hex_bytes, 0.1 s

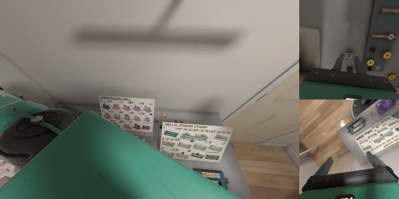R 530 334 38, 0 100 0, -88 0 48, 110. L -660 778 331, 1 100 0, 49 0 87, 36. Base. Head 29 52. Camera 829, 0 78 62, 100 0 0

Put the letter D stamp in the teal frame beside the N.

7FC8018018008008000007FB803830800800800AB7800800800800800
